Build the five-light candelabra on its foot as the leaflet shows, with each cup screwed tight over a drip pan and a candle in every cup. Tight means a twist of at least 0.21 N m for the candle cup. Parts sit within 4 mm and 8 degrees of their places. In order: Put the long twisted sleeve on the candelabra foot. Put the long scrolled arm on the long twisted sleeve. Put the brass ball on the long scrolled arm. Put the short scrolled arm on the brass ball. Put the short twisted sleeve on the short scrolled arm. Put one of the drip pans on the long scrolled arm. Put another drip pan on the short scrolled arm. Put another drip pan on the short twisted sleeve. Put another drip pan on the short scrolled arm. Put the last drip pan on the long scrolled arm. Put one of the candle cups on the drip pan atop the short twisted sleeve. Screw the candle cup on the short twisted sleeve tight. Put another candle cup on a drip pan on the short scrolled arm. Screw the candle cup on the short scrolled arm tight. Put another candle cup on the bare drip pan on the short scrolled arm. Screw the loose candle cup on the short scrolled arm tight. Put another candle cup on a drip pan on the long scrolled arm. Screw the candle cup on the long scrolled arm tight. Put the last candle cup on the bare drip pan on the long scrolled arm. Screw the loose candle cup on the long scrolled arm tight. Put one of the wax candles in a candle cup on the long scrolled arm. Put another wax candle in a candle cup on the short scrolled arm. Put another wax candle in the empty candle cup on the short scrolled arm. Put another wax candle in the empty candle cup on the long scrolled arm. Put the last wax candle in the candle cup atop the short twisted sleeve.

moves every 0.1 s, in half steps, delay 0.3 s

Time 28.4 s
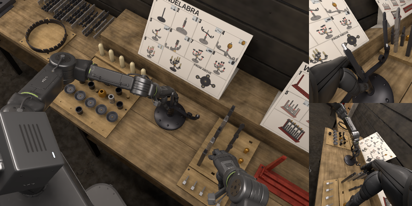C563 R547715306500600500482500598081t513490603i518589604m503589605r489590602l476588586e526665215 L518772392522594473422501438022t513478604i520443605m506444604r492464547l482465543e416722404

L499500499t500501500i500499500m501499500
L496498502499498499500t500501500i499498500m500498500
L484486515t500501500i500498500m500498500
L469470532499496499500t500502500i500497500m500497500
L448452553499496499500t500509499i500492500m500491500r500500502l500500502
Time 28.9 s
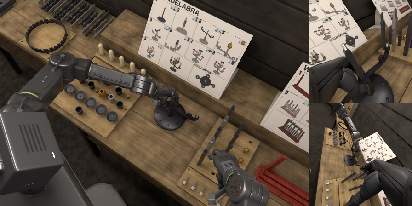C563 R547715306500600500482500598081t513490603i518589604m503589605r489590602l476588586e526665215 L518772392522594472420501440027t513481605i520441605m506442605r492464547l482465543e416722404

L430440567497492497500t500503500i500497500m500497501r500500503l500502504
L409436569496492496500t500506500i500493500m500494500r500503504l500501503
L393442563496490496500t500502500i500497500m500497500r500502505l501501504e393446515
L378454550496490496500t500504500i500496500m500495500r500500503l501501503
L369468533494490498500i500499500m500498500r500499503
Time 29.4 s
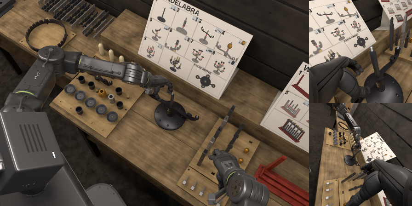C563 R547715306499600500482499598081t513490603i518589604m503589605r489590602l476588586e526665214 L507762403525593472423501436040t513487604i520434605m506435605r492465550l482466546e403716408

L363486515494490498500t500503500i500498500m500497500r500500502l500500501
L360502504494490498500i500498500l500500501
L362520498494492498500
L365536498494492498500
L370552502494490498500
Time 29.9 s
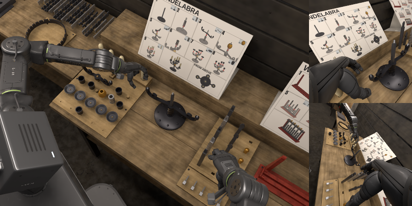C563 R546715306499600500482500598081t513490603i518589604m503589605r489590602l476588586e526665215 L480756410530591471428502430049t513491604i520430605m506430605r492466555l482467550e375704406

L374566509496490496500
L385578518496490496500
L398586527494492498500
L422584524
L444574517
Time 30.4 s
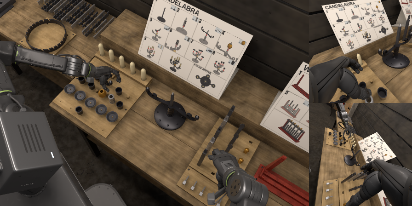C563 R546715306500600500482500598081t513490603i518589604m503589605r489590602l476588586e526665215 L452768413535589471434502425050t513492604i520429605m506429605r492466555l482467550e357692398

L469548508
hold
hold
hold
hold
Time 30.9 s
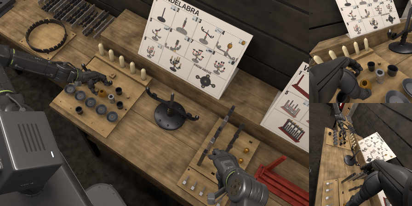C563 R546715306500600500482500598081t513490603i518589604m503589605r489590602l476588586e526665215 L441781417536588469435500424050t513492604i520429605m506429605r492466555l482467550e356693398

hold
hold
hold
L501498499
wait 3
L498510496500498500500
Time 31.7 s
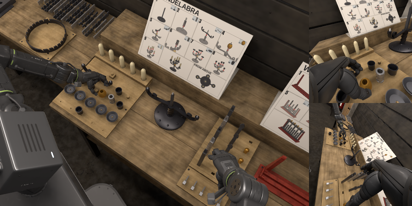C563 R546715306500600500482500598081t513490603i518589604m503589605r489590602l476588586e526665215 L441781417536588470435500424050t513492604i520429605m506429605r492466555l482467550e357694398

L498520496
L500528497
L499530499
L500530497
L500528497t500496500i500503500m500503500
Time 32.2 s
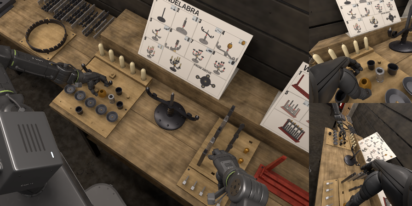C563 R546715306500600500482500598081t513490603i518589604m503589605r489590602l476588586e526665215 L441784416536588470436500423050t513492604i520429605m506429605r492466555l482467550e358695398

L498520496t500494500i500505500m500505500
Lt500492500i500508500m500507500
Lt500490500i500511500m500510500
L497500500503502500500t500494500i500503500m500503500
Lt501485497i499506499m499506498r500500498l500500498
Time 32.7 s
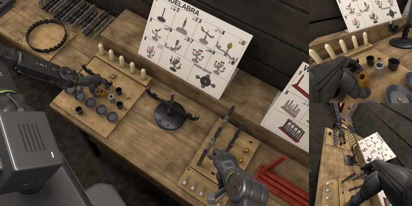C563 R546715306500600500482500598081t513490603i518589604m503589605r489590602l476588586e526665215 L442789416536588470436500423042t513488604i520433605m506433605r492466555l482467550e360698400

L497500500500502500500t502475492i499510497m499510496
Lt502474491i499513497m499512496r500500498l501500498
Lt502473490i498515496m500515495r500500498l501499498
Lr500500498
Lr500500498l500500498
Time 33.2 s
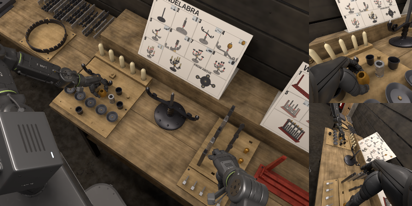C563 R546715306500600500482500598081t513490603i518589604m503589605r489590602l476588586e526665215 L441790416536588470435501424029t514480604i520439605m505438604r492466553l482467548e360698400

Lr500500498l500500498
L499496499
L499476499t501474491i499515496m500514496r500500498l500500498
L501452499
L510430495503500500500
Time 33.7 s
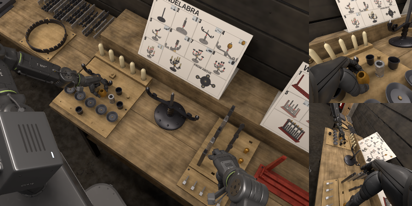C563 R546715306500600500482500598081t513490603i518589604m503589605r489590602l476588586e526665215 L441790416536588470435500424029t514480604i519439605m505439604r492466550l482466545e360698400

L525416487t502477493i498512497m499513496r500499498l500499499
L551412479503500503500t502479493m499512496
L575412470502502504500t502480494i498511497m500511496
L594418463503502505500t502481495i499510498m500510497r499499499
L604422461503502505500t503479494i499511498m500511497
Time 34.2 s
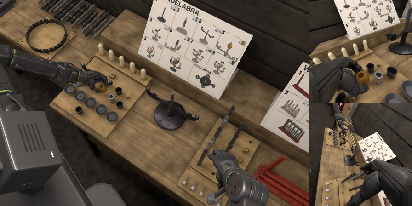C563 R546715306500600500482500598081t513490603i518589604m503589605r489590602l476588586e526665215 L445776415536589471436501424029t512480604i520440605m505439605r492465547l482466543e357692398

L608426462503500505500t503477493i499512497m500512496
L608428462504500504500r500499500e573546535
L611430462503500503500t502478493i498511497e587544537
L611432462504500504500e603538538
L612434461504500504500e615540533
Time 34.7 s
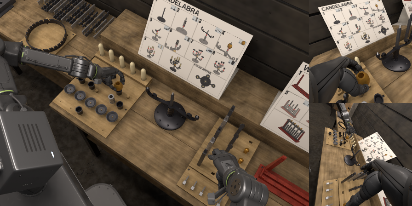C563 R546715306500600500482500598081t513490603i518589604m503589605r489590602l476588586e526665215 L468759408531591473435500424029t512481604i520440605m505439605r491464547l482465543e366699403

L612438461504500504500e626534526
L615440461504498504500t503477493i499512497e632526520
L615442463e641518510
L617444462506500502500e640508502
L612450461506500502500e636490495
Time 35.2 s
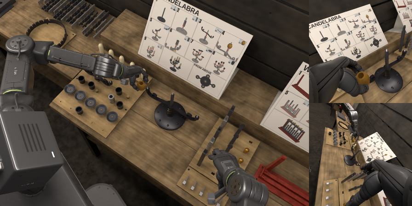C563 R547715306500600500482500598081t513490603i518589604m503589605r489590602l476588586e526665215 L495744399528593476435500424029t513481604i520440605m505439605r491464547l482465543e391707410

L598464464e616478490
L576478474e589482488
L544488486e550488491
L517494493
hold
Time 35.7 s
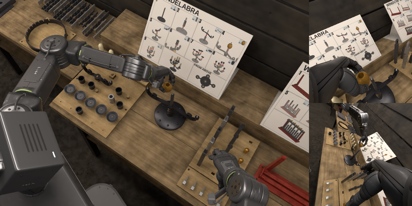C563 R547715306500600500482500598081t513490603i518589604m503589605r489590602l476588586e526665215 L517737392526594479435500424029t513481604i520440605m505439605r491464547l482465543e418705409

hold
L497500500
hold
L497504500496500496500
L497508500494500492500
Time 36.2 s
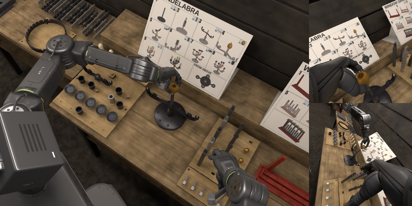C563 R546715306500600500482500598081t513490603i518589604m503589605r489590602l476588586e526665214 L519736391526594479436501424029t513481604i520440605m505439605r491464547l482465543e421705408

L496510499494500492500
L494512500495500493500
L496512502
L497512500
L499510499
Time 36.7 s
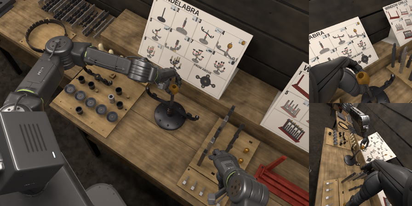C563 R547715306500600500482500598081t513490603i518589604m503589605r489590602l476588586e526665214 L519738391530592476436501424029t513481604i520440605m505439605r491464547l482465543e418707408

L499512499
L499512499
L496512499
L496510499
L497510500
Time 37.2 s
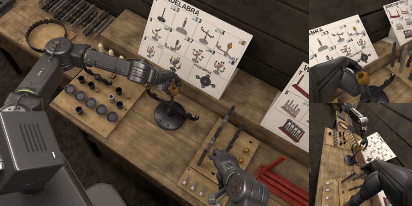C563 R547715306500600500482500598081t513490603i518589604m503589605r489590602l476588586e526665215 L519742391530592475436501424029t513481604i520440605m505439605r491464547l482465543e418708408

L497512500
L500510500
hold
hold
L497500500
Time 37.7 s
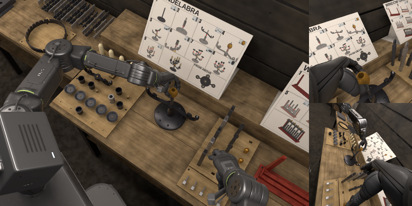C563 R546715306500600500482500598081t513490603i518589604m503589605r489590602l476588586e526665215 L519744391531592475436501424029t513481604i520440605m505439605r491464547l482465543e418710408

hold
hold
L499514501
L500538500
L500564500
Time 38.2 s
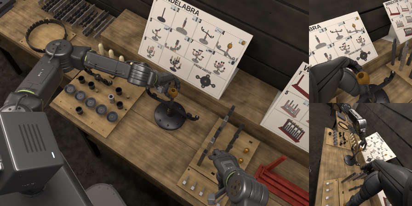C563 R547715306500600500482500598081t513490603i518589604m503589605r489590602l476588586e526665215 L519745391530592475436501424029t513481604i520440605m505440605r491464547l482465543e418710408

L500580500t503477493i498511497m500510497
L500586500e499534489
L499582499e502532489
L499560499e499524492
L499532499e502516494
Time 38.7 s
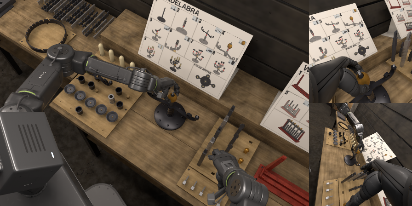C563 R546715306500600500482500598081t513490603i518589604m503589605r489590602l476588586e526665215 L519760391530592475436500424029t513482604i520441605m505440605r491464547l482465543e417716406

L499510499e503506497
Le501502499
hold
L499498499t502476493
hold
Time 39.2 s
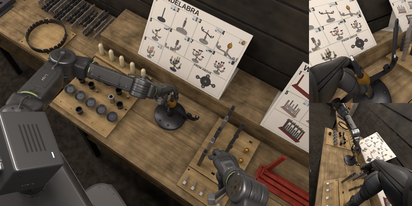C563 R546715306500600500482500598081t513490603i518589604m503589605r489590602l476588586e526665215 L519766391531592475436501424029t514482604i520441605m505440605r491464547l482465543e417719405

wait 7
L499500499t501484496i499507499m500506498
L497502500500498500500t500496500i500502500m500502500
Lt500501500i500499500m500499500
L496500502500498500500t500501500i500499500m500499500
L482490511t500501500i500498500m500498500
L465478525i500500499m500499500
L439468542501500501500t500505500i500496500m500496500
L417464555503502503500t500503500m500497500r500500501l500500501
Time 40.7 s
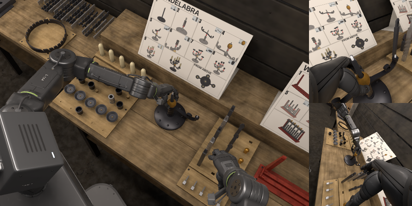C563 R547715306500600500482500598081t513490603i518589604m503589605r489590602l476588586e526665215 L518766392531592475436501423033t514484605i520439605m505438605r491464547l482465543e416719405

L400472564504504504500t499506499i500493500m500494500r500500503l501502502
L392484567503504505500t499502500i500498500m500498500r500501504l500501504
L386498568503504505500t499502500i500498500m500498500r500502506l500501503e394454505
L385510564503504505500t500499500i500501500
L385518561503504505500t500499500i499500500r500501503l500500501
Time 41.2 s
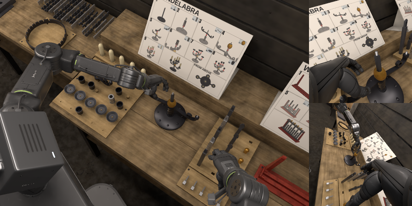C563 R546715306500600500482499598081t513490603i518589604m503589605r489590602l476588586e526665215 L503760402529593477436501424044t513489604i520433605m505433605r492464549l482467545e398712409

L386522559503504505500i500501500r500500502l501500503
L387528558505504507500t500495500i500502500m500502500r500500501
L387532558505504507500t500499500i500501500m500501500r500500501
L387538555505504507500
L387542555504504504500
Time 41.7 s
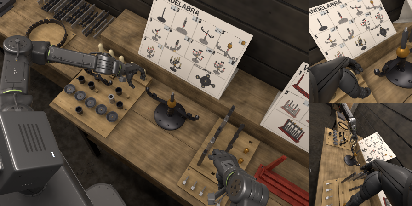C563 R546715306500600500482500598081t513490603i518589604m503589605r489590602l476588586e526665215 L478763417525594479433501426044t513489604i520433605m505432605r492466555l482467549e376703407

L390546552504504504500
L390550552503504505500
L391552550505504507500
L395556549
L415554539504502504500
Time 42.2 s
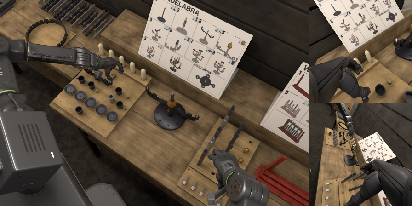C563 R546715306500600500482500598081t513490603i518589604m503589605r489590602l476588586e526665215 L454772429521596481431501428042t513488604i520434605m505433605r492466556l482467550e363697402

L438548528
L465532515
hold
L494502500500500500500
L499498499
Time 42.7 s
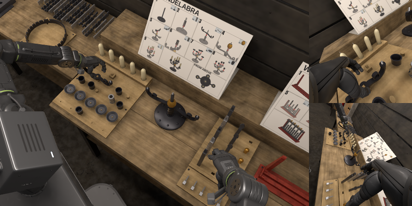C563 R546715306500600500482500598081t513490603i518589604m503589605r489590602l476588586e526665215 L435785438518597483429500429042t513488604i520434605m505433605r492466556l482467550e360696400

hold
hold
hold
L500506497
L500516497
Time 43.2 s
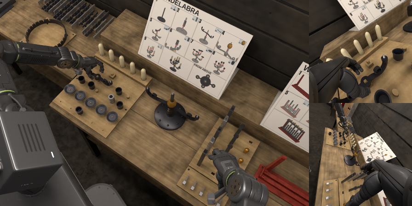C563 R546715306500600500482500598081t513490603i518589604m503589605r489590602l476588586e526665215 L434785439518597483429500429042t513488604i520434605m505433605r492466556l482467550e360696400

L500522497
L499522499t500497500i500503500m500502500
L499514499t500495500i500505500m500505500
L499506499500502500500t500493500i500507500m500507500
Lt500489500i500511500m500511500
Lt500496500i500502500m500502500
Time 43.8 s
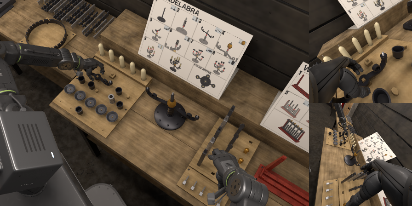C563 R546715306500600500482500598081t513490603i518589604m503589605r489590602l476588586e526665215 L434789439518597483429500429039t513486604i520435605m505434605r492466556l482467550e362698401

L499498499501502501500t501487496i499505498m500504498r500500498l500500499
Lt502476491i499510496m500508496l500500498
L501498499500502500500t503471488i498515495m500512495r500500497
Ll501500498
Lt503471488i498517495m499513495r500500498l501500498
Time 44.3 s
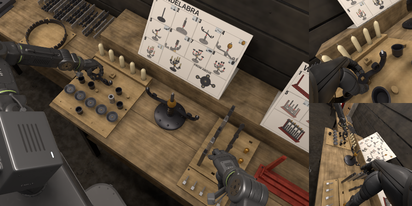C563 R546715306500600500482500598081t513490603i518589604m503589605r489590602l476588586e526665215 L434790439517597483428500430024t513479604i520442605m505442604r492466555l482467549e362699401

Lr500500498
Lr500500498l500500498
L499494499m500511496r500500498
L500474497
L501450499500502500500t504470488r500500498l500499498
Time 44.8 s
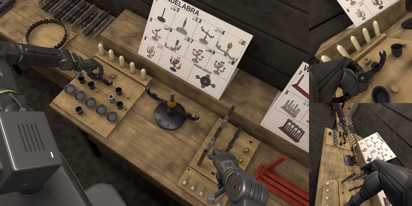C563 R546715306500600500482500598081t513490603i518589604m503589605r489590602l476588586e526665215 L434790439517597482428500431022t512478604i520443605m504444604r492466551l483467546e362699401

L508426494501510499500
L518414489503522500500
L537412477503534500500r500499499l500499499
L556414467500544500500
L571424459500548500500
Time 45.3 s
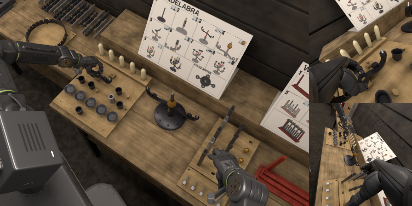C563 R546715306500600500482500598081t513490603i518589604m503589605r489590602l476588586e526665215 L435779438516597482424500435022t512478604i520442605m505444604r492466549l482466544e359694399

L581432454500550500500
L585440452501548499500r500499499
L586444454501548499500
L586448451501548499500
L588452449503548500500e568522531
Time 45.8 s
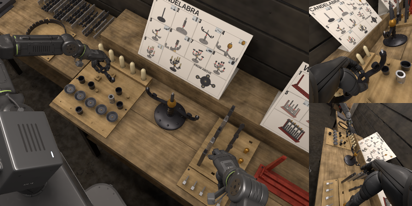C563 R546715306500600500482500598081t513490603i518589604m503589605r489590602l476588586e526665215 L450764430509597479407500464022t512477604i520442605m505444604r492465548l482465543e362695401

L587456447503548500500e573518530
L589458445503548500500
L590460446501548499500
L592462448501548499500
L592464448501548499500
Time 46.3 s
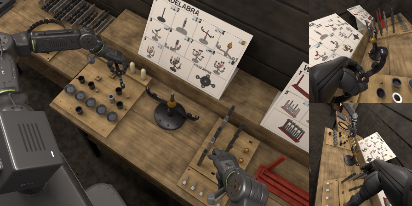C563 R546715306500600500482500598081t513490603i518589604m503589605r489590602l476588586e526665215 L469754419501598479400501500022t512477604i520442605m505444604r492465547l482465543e376700407

L592464448501546499500
L592466448503546500500
L592468448503546500500
L593468446503548500500t505471488i497518494r499499500e628496491
L593470446503548500500e632480484
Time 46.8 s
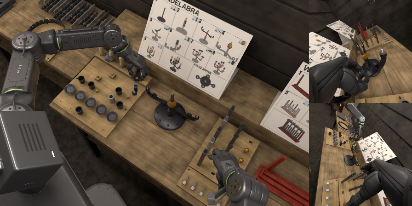C563 R546715306500600500482500598081t513490603i518589604m503589605r489590602l476588586e526665215 L489747408493598481407501536022t512477604i520442605m505444604r492465547l482465543e399704411

L592472445503546500500e632466475
L589476445503542500500e631456467
L581482451501528499500e610460464
L568490459e584476465
L542496473e548490476
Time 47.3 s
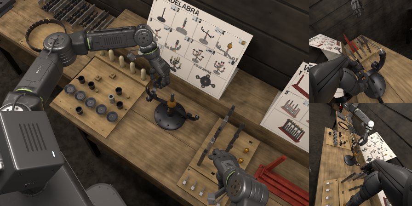C563 R547715306500600500482500598081t513490603i518589604m503589605r489590602l476588586e526665215 L510741397487598485425500566022t513477604i519442605m505444604r491464547l482465543e427699407

L518498489501500499500
L501498499
hold
hold
hold
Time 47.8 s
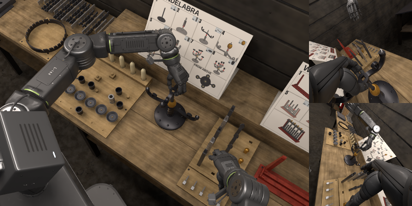C563 R547715306500600500482500598081t513490603i518589604m503589605r489590602l476588586e526664214 L520740392486598487429500571022t513477604i519442605m505444604r491464547l482465543e438696402

hold
hold
L496498499
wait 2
L496498499499502501500
L496504502496504502500
L497508503493506502500
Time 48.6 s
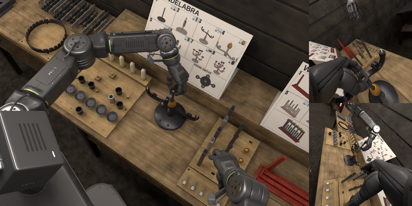C563 R547715306500600500482500598081t513490603i518589604m503589605r489590602l476588586e526664214 L519741392487598487429500571022t513477604i519442605m505444604r491464547l482465543e437696402

L497510503493506502500e518502489
L497510500e512500492
L497510497e510498495
L497510497e504502496
L496510499t503471488m500510497e508506497
